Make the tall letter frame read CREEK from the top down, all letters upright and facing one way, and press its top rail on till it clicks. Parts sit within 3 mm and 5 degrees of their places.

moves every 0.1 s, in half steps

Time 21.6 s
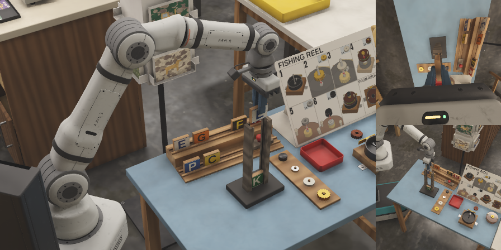C539 R542771603500600500447500585012e460690565

R500512500
R500524500
R500532500
R502534499
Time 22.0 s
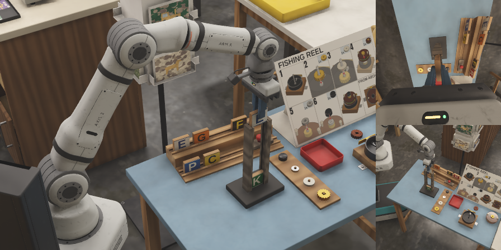C539 R542776603500600500447500585012e461690566

R499548498
R499562498
R500568500
R500568500
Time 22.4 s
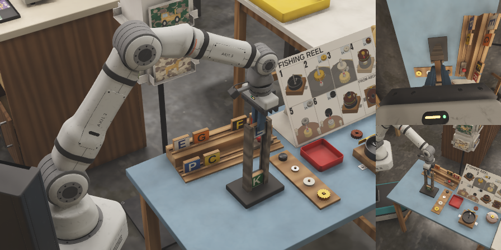C539 R542788603500600500447500585012e464692567

R500558500
R500544500
R499534498
R499530498
